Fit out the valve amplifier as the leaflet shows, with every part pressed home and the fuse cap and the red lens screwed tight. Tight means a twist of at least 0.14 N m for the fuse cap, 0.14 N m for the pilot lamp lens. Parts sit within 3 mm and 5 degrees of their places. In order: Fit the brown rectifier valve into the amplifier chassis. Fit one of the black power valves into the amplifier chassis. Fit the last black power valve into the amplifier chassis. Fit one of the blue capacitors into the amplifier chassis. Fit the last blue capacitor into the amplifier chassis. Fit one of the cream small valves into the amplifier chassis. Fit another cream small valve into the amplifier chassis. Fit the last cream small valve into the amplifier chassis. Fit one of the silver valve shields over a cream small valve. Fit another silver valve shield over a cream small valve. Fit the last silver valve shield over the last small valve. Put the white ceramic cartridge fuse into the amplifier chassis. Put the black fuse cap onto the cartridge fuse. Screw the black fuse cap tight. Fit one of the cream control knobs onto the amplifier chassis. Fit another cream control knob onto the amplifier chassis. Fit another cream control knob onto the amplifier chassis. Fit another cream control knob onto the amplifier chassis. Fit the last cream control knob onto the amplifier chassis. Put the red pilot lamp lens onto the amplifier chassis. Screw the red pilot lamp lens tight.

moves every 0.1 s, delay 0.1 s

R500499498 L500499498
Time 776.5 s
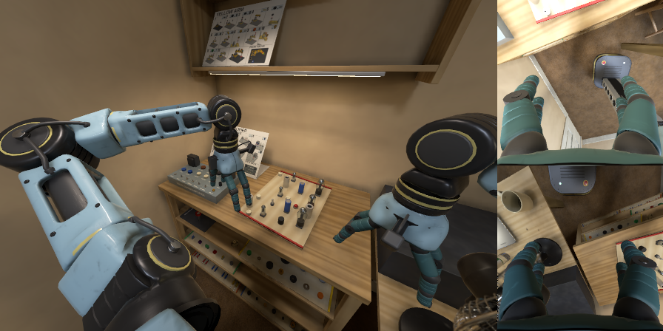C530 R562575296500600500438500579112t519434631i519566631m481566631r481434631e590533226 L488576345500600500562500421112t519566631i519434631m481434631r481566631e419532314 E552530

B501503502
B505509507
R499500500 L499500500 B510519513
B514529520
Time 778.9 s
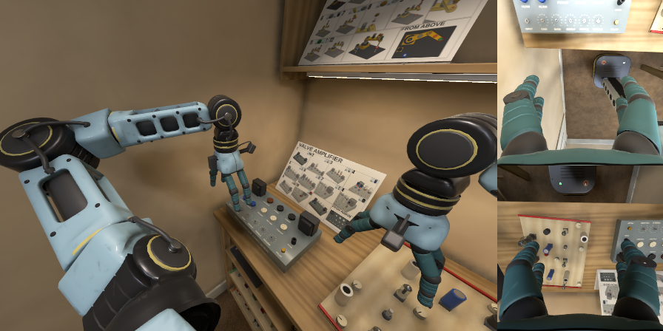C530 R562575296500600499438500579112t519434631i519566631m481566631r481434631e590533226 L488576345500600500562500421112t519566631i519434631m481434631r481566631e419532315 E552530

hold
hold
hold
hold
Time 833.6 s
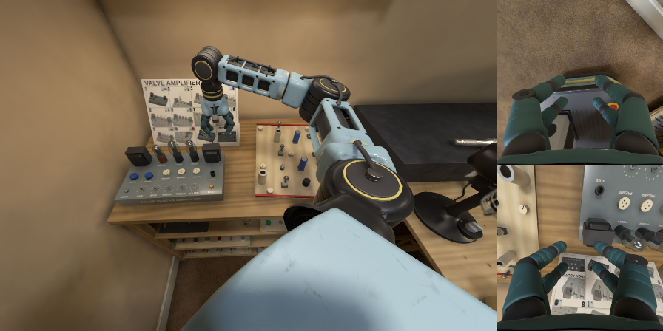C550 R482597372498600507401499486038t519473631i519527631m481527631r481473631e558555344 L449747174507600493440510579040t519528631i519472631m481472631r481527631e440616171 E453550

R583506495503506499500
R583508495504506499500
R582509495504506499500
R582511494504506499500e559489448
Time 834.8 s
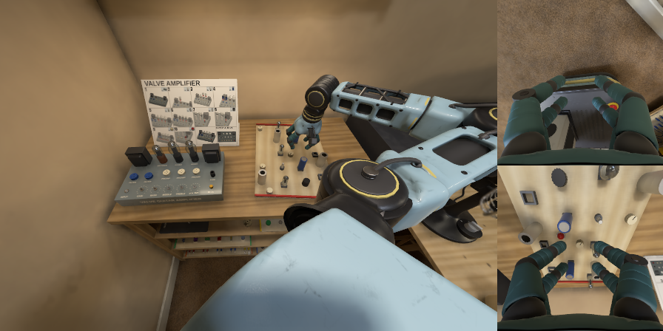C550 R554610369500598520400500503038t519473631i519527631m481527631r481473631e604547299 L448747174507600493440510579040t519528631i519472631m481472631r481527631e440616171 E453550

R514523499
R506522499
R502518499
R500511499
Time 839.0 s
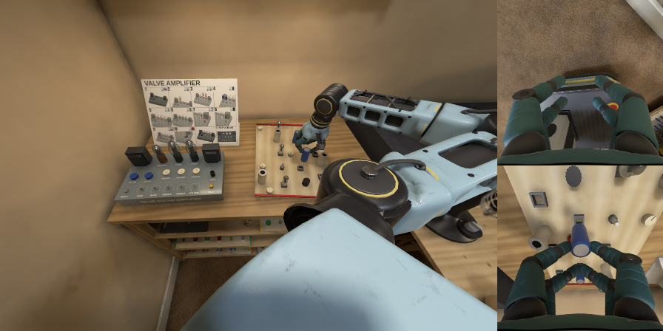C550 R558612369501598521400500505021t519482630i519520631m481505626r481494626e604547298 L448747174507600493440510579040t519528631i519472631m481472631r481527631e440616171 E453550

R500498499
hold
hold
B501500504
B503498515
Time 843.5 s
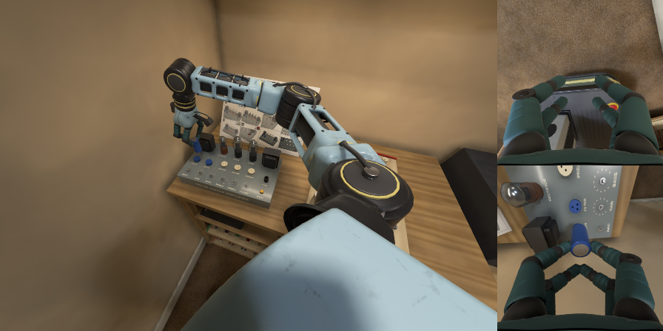C550 R447602367482598506464499407021t518482630i519519631m481505626r481494626e531559346 L449747174507599493440510579040t519528631i519472631m481472631r481527631e441616171 E453550

R488522507
R495522504
R498519502
hold
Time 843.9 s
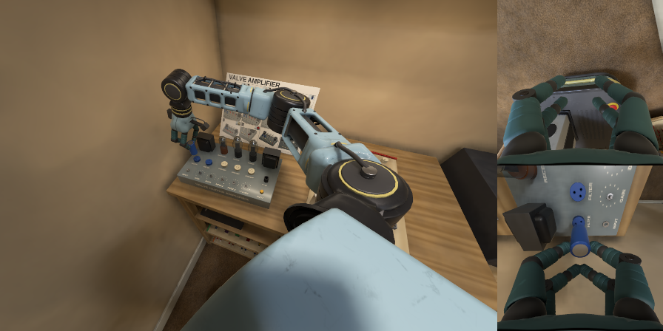C550 R443609369480598506468499405021t518481631i519519630m481505626r481494626e528562345 L449747174507599493440510579040t519528631i519472631m481472631r481527631e441616171 E453550

R501506500
hold
hold
hold
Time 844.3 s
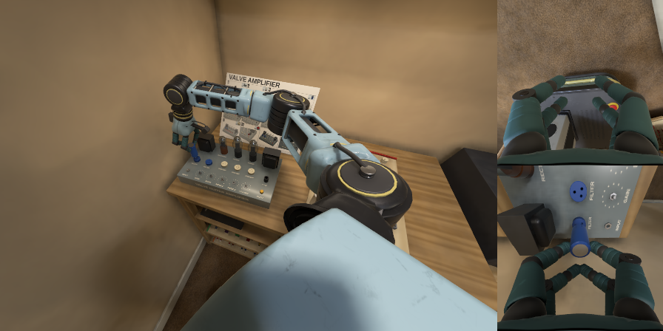C550 R443611369480598507468500405021t518481631i519519630m481505626r481494626e528563345 L449747174507599493440510579040t519528631i519472631m481472631r481527631e441616171 E453550

hold
hold
R501499499
hold
R502499499
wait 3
R501500500498500499500
R501502501497499499500
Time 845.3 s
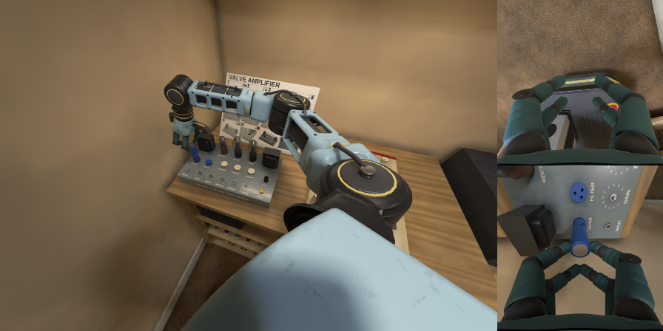C550 R444611369480598506468500405021t518481631i519519630m481505626r481494626e528563345 L449747174507599493440510579040t519528631i519472631m481472631r481527631e440616171 E453550

R501504501497499499500
R501505500
R501506500
R501506499t501520492i499468483
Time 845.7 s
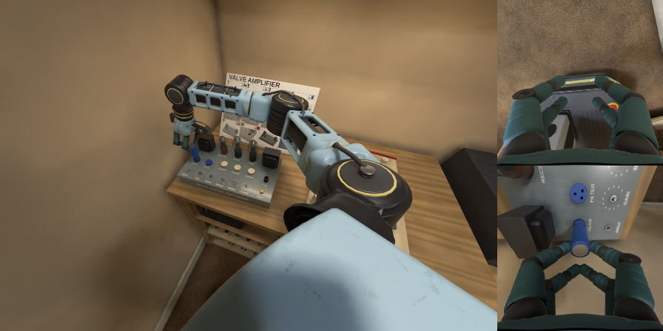C550 R444613369481598503468497405021t518481631i519519630m481505626r481494626e527563345 L449747174507599493440510579040t519528631i519472631m481472631r481527631e441616171 E453550

R501506499i499468483
R501505499i499468483
R501506500i498468483
Ri498468483
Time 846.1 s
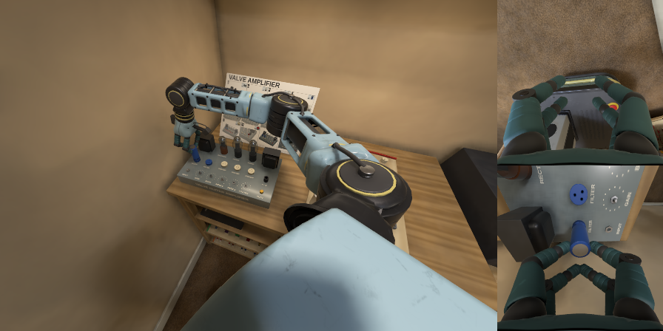C550 R444614370481598503468497405021t519481631i519519630m481505626r481494626e527564345 L449747174507600493440510579040t519528631i519472631m481472631r481527631e440616171 E453550

Ri498468483
Ri498468483
R501502499500500500500i499468483
Ri499468483
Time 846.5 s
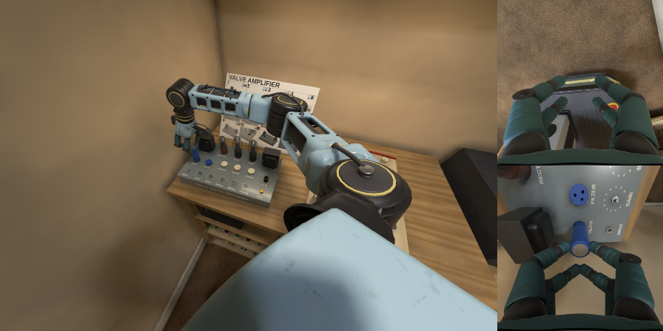C550 R444615370481598503468497405021t519481631i519519630m481505626r481494626e527564345 L449747174507600493440510579040t519528631i519472631m481472631r481527631e440616171 E453550

R501503499t500525489i499462477m500479486r500522486
R500505500t500526488i499461476m500477485r500523485
R500507500i499461475
R501509499i499461475
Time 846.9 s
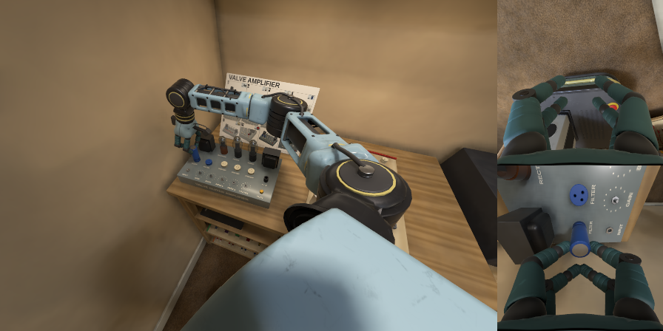C550 R444615370482598503468497405021t519482630i519519630m481505626r481495626e527564345 L449747174507600493440510579040t519528631i519472631m481472631r481527631e440616171 E453550

R501511499i499461476
R501513500i499462476
R501513500i499461476
Ri499461476
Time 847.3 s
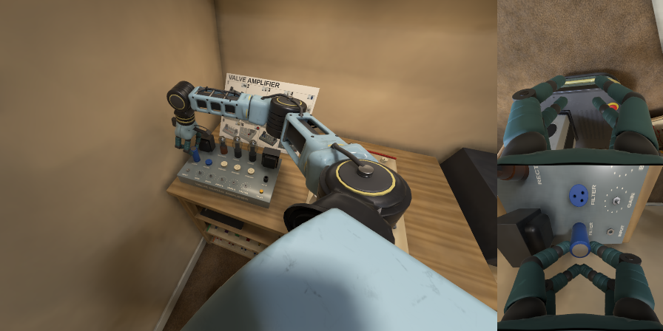C550 R443616370481598503468497405021t519482630i519519630m481505626r481495626e526565345 L448747174507600493440510579040t519528631i519472631m481472631r481527631e440616172 E453550

Rt499527486i500462477r500523484
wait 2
R501507500t500514495i500479491m500488493r500513493
R501504500t501500500i500499500m500499500r500500501
R501502500t501498500i500502500m500502500r500498500
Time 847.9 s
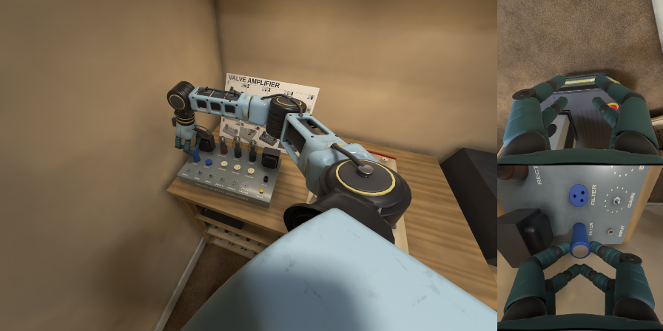C550 R444617370482598503468497405022t518481630i519520630m481505626r481494627e526565345 L449747174507600493440510579040t519528631i519472631m481472631r481527631e440616172 E453550

R501500500t500496500i500504500m500504500r500496500
R500497499t500493501i500506500m500512502r500489501
Rt500492501i500507500m500514503r500486503
Rt500497501i500504501m500514504r500486504
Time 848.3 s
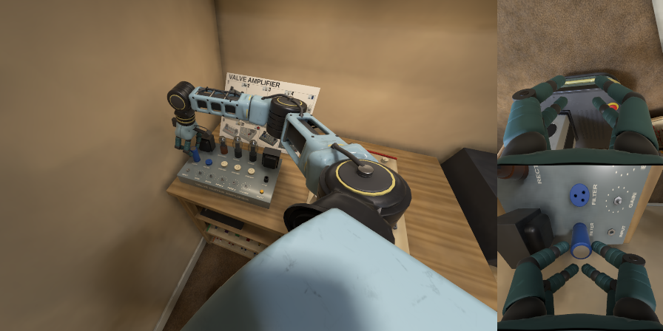C550 R444616369482598503468497405035t519475631i519526631m481514628r481485628e527565344 L449747174507599493440510579040t519528631i519472631m481472631r481527631e440616171 E453550

R501499499i500500501m500510503r500490503
Rm500507501r500494501
Rm500504501r500496501
R501494499t500499500i500501500m500504501r500496501
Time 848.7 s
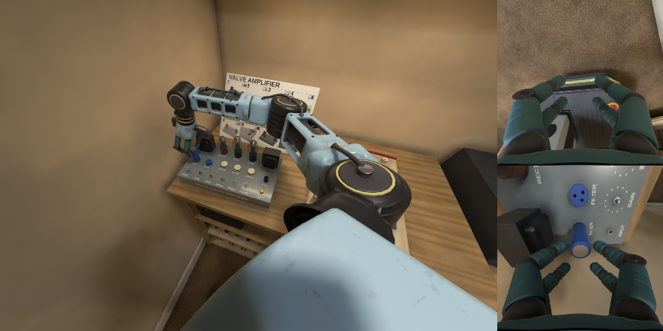C550 R444616370481598503468497405035t519474631i519526631m481524631r481476631e527565345 L449747174507599493440510579040t519528631i519472631m481472631r481527631e440616171 E453550

R502483499500501500500i500501500
R507473499499504500500m500502500r500498500e505487503
R516468499498510500500
R532468498496518500500
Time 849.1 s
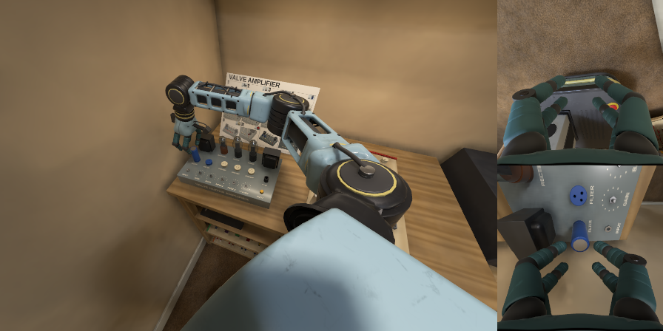C550 R446610369482598503464496407037t519473631i519527631m481527631r481473631e529562345 L449747174507599493440510579040t519528631i519472631m481472631r481527631e441616171 E453550

R549470496494528500500
R565474495493538499500
R575477495492545499500
R581482494491548498500
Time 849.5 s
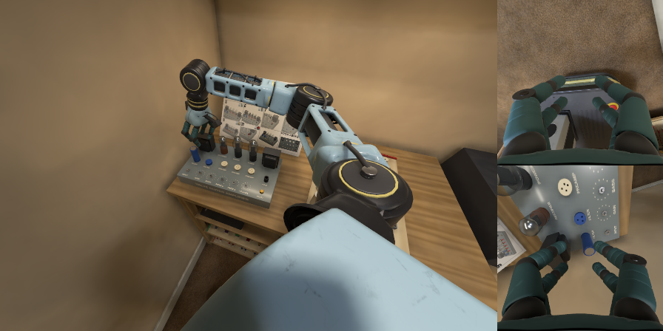C550 R464600368483598504432491427037t519473631i519527631m481527631r481473631e546559346 L449747174507599493440510579040t519528631i519472631m481472631r481527631e440616171 E453550

R584485494490550498500
R585488494490551498500
R586490494491551498500
R586492493491552498500
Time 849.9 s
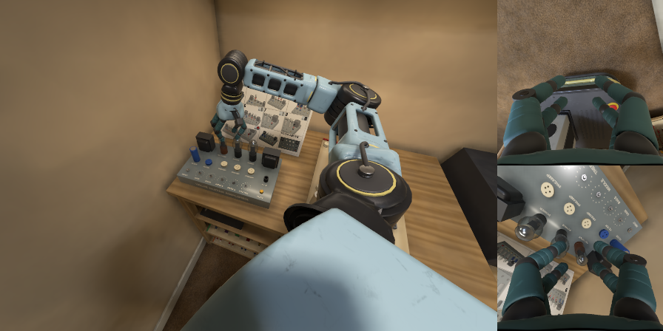C550 R491596367485599503404486476037t519473631i519527631m481527631r481473631e570555339 L449747174507600493440510579040t519528631i519472631m481472631r481527631e440616171 E453550

R587494493492552498500
R587495493492552498500e558483451
R586497493493552498500
R586498493493552498500
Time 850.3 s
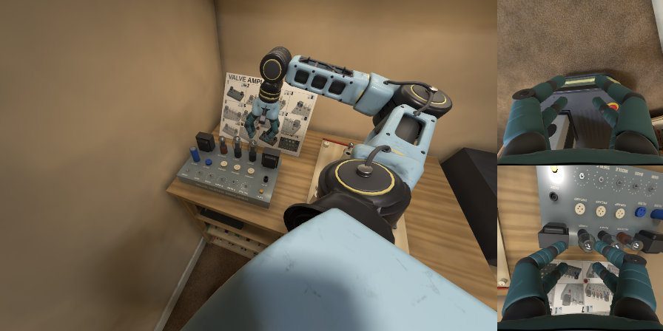C550 R519595365488599503407488535037t519473631i519527631m481527631r481473631e590549324 L448747174507600493440510579040t519528631i519472631m481472631r481527631e440616171 E453550

R586499493493552498500
R586500494494552498500
R586502494495552498500e525490444
R586503493495552498500e519491447
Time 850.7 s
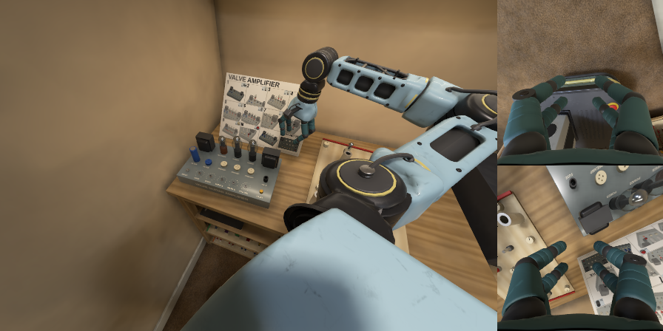C550 R547595364491600502442493582037t519473631i519527631m481527631r481473631e602545304 L448747174507600493440510579040t519528631i519472631m481472631r481527631e440616171 E453550

R586504493495553497500e514493453
R586506494496553497500
R586507494496552497500
R586510494497552497500
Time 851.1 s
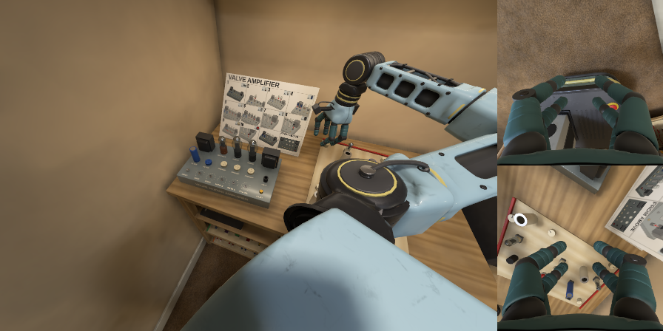C550 R575597362494600501498499600037t519473631i519527631m481527631r481473631e606543290 L448747174507600493440510579040t519528631i519472631m481472631r481527631e440616171 E453550

R586511494497552497500
R584514494498552497500
R583516494498551497500
R578519494499547496500e501504497
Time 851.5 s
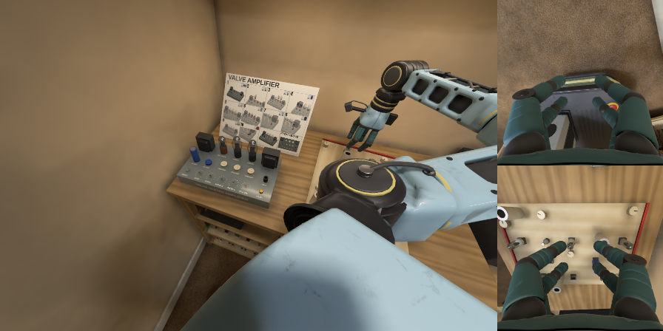C550 R603602360496600500554502584037t519473631i519527631m481527631r481473631e606541284 L448747174507600493440510579040t519528631i519472631m481472631r481527631e440616171 E453550

R570521494499542496500
R559524495499536497500
R547525496500529497500
R534527498500521497500
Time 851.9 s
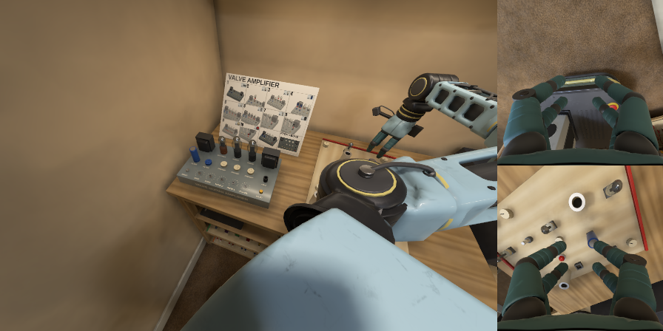C550 R624609359498600500584502553037t519473631i519527631m481527631r481473631e606544285 L448747174507600493440510579040t519528631i519472631m481472631r481527631e440616171 E453550

R521528498500513497500
R511527499500507498500
R504523500
R502516500
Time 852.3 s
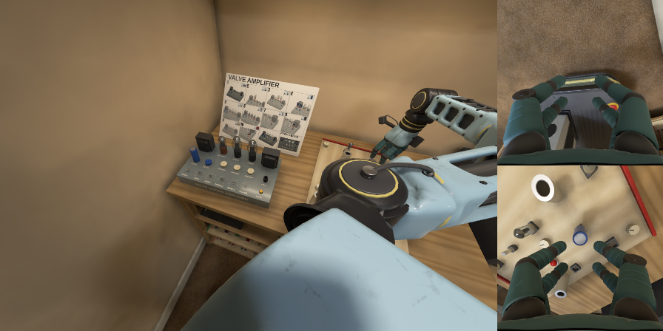C550 R629618358500600500590501543037t519473631i519527631m481527631r481473631e606547288 L448747174507600493440510579040t519528631i519472631m481472631r481527631e440616171 E453550

hold
R499503499
hold
hold
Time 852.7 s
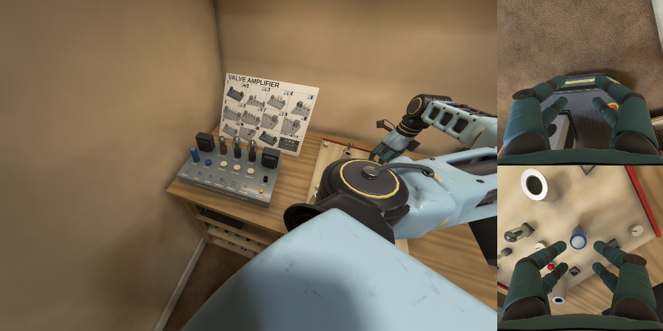C550 R630621358500600500590500543037t519473631i519527631m481527631r481473631e606548288 L448747174507600493440510579040t519528631i519472631m481472631r481527631e440616171 E453550

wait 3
R499499500
R498499500
hold
R498499500
hold
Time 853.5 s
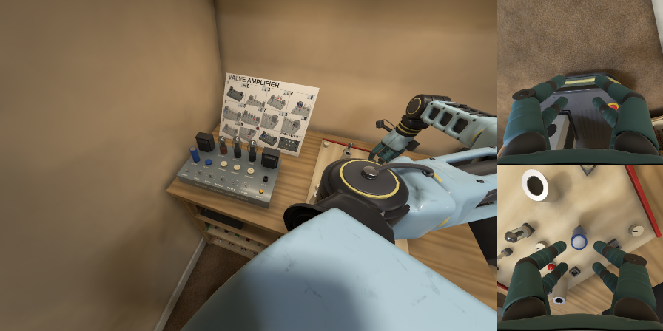C550 R629621359500600500590500543037t519473631i519527631m481527631r481473631e606548288 L448747174507600493440510579040t519528631i519472631m481472631r481527631e440616171 E453550

hold
R499503499
R499507498
R499512498
R499515498
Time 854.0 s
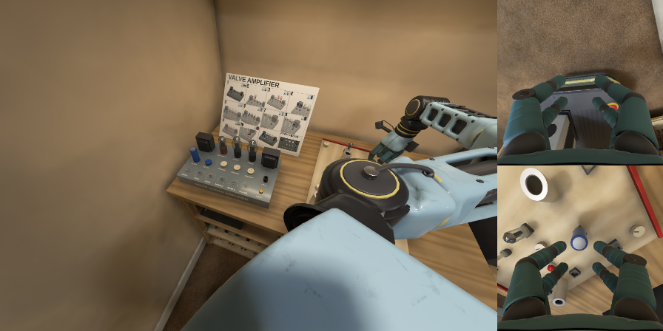C550 R629623358500600500590500543037t519473631i519527631m481527631r481473631e606548288 L448747174507600493440510579040t519528631i519472631m481472631r481527631e440616171 E453550

R499515499
R499512499
R499507499
hold
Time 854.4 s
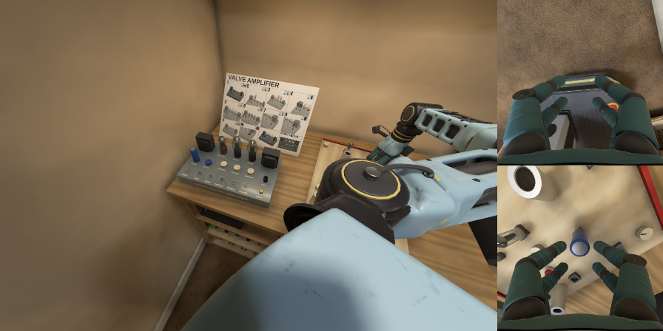C550 R629627358500600500590500543037t519473631i519527631m481527631r481473631e606550288 L448747174507600493440510579040t519528631i519472631m481472631r481527631e440616171 E453550

hold
hold
Rt500506500i500493500m500494500r500506500
R499499498t500503500i500496499m500497500r500503500
R499500498t500509498i500486496m500487497r500513497
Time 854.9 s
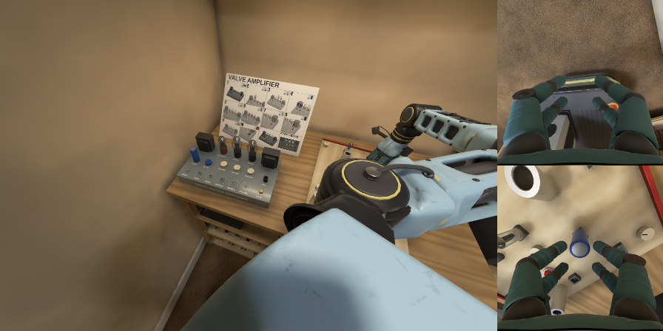C550 R629628358500600500590500543030t519477631i519523631m481524631r481476631e606550288 L448747174507600493440510579040t519528631i519472631m481472631r481527631e440616171 E453550

Rt500505500i500494500m500495500r500505500
Rr500504500
Rt500498501i500503501m500498501r500502501
Rt500501500i500498500m500499501
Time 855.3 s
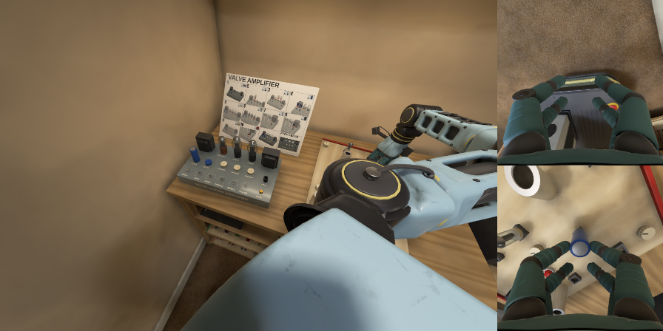C550 R629628358500600500590500543026t519479631i519521632m481518631r481482631e607550288 L448747174507600493440510579040t519528631i519472631m481472631r481527631e440616171 E453550

Rt500509497i500485495m500488496r500512496
Rt500518493i500473489m500478490r500522490
Rt500522490i500468483m500472485r500527485
Ri500469484m500480489r500520489
Rt500521491i500467483m500483490
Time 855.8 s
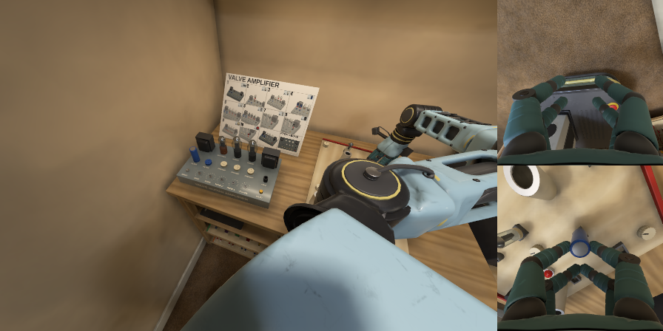C550 R629628358500600500590500543021t519482630i519519631m481505626r481495626e606550288 L448747174507600493440510579040t519528631i519472631m481472631r481527631e440616171 E453550

R499493499
R499481499
R493467499501498500500
R484455500501496500500
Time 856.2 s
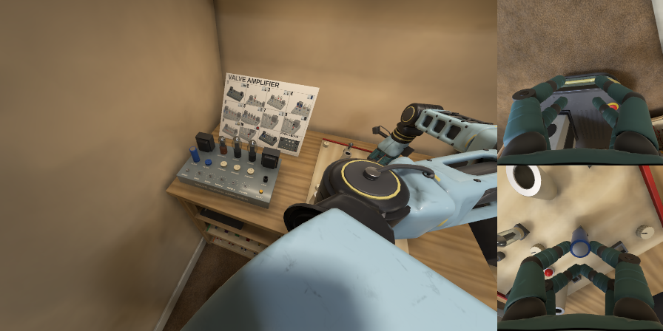C550 R629625358500600500590500543021t519482630i519519631m481505626r481495626e606548287 L448747174507600493440510579040t519528631i519472631m481472631r481527631e439616171 E453550

R470448501500492500500
R454447502500487500500
R440451503499483500500
R430456504499480501500
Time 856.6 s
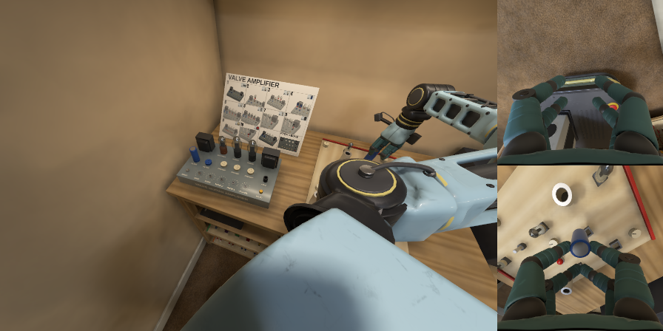C550 R619609358501600501585499552021t519482630i519519631m481505626r481495626e606541283 L448747174507600493440510579040t519528631i519472631m481472631r481527631e440616171 E453550

R423462504499478501500e498491502
R419468504499477501500
R417473503500476501500
R416476503500476501500
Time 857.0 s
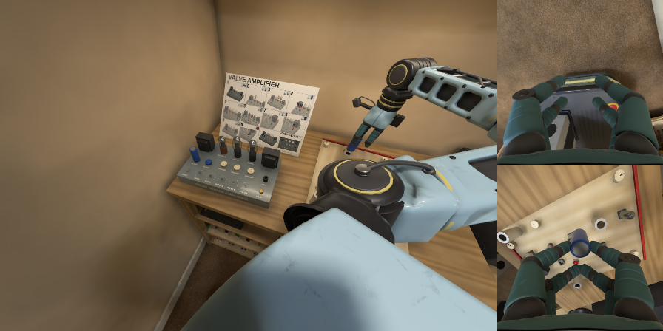C550 R594596360501600501570499571021t519482630i519519631m481505626r481495626e605538285 L448747174507600493440510579040t519528631i519472631m481472631r481527631e440616171 E453550

R416479503500475501500
R415482504499475501500
R414485504499475501500e490507547
R414487504499475501500
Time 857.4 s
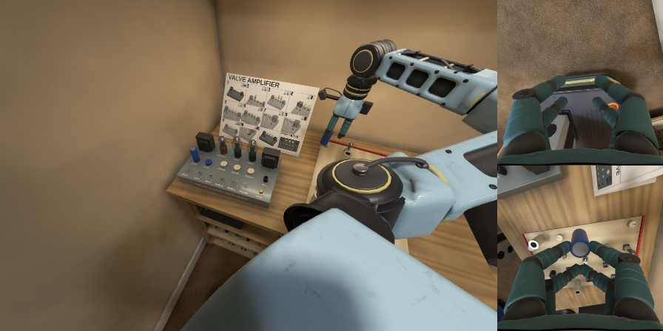C550 R567589361501600501548499588021t519482630i519519631m481505626r481495626e603537296 L448747174507600493440510579040t519528631i519472631m481472631r481527631e440616171 E453550

R413489504500475501500
R413491503500475501500
R413493503500475501500
R413494503500475501500
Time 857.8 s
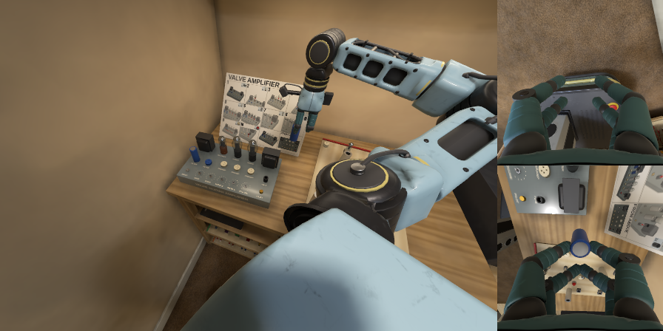C550 R539586362501600500521499598021t519482630i519519631m481505626r481495626e595542316 L448747174507599493440510579040t519528631i519472631m481472631r481527631e440616171 E453550

R413497504500475501500
R413499504500475501500
R413501503500475501500
R413503502500475501500e422530541
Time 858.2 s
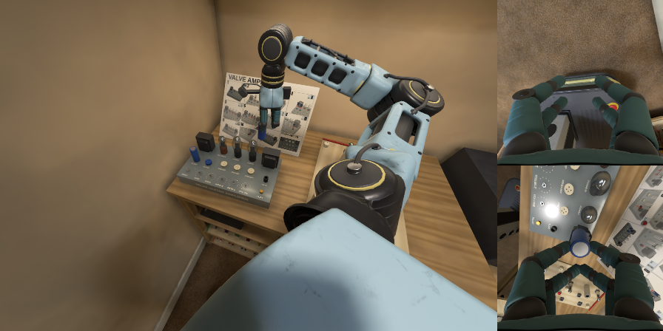C550 R511585364501600500492500600021t519482630i519519631m481505626r481495626e574555337 L448747174507599493440510579040t519528631i519472631m481472631r481527631e440616171 E453550

R415507502500476501500e425516530
R419510502501477501500e430502521
R427513502502479501500e438499513
R437515502502481501500e446501507
